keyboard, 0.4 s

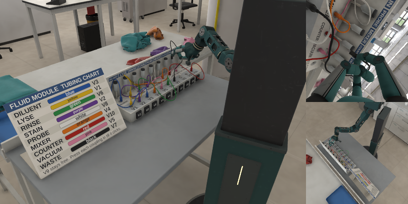R 116 554 1368, -79 40 48, -33 -92 22, 14, tips 0 30 105, 7 4 149, -7 4 149. Base. Camera 1625, 0 54 84, 100 0 0

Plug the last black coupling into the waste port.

> d47 f18 w52 e14 x14
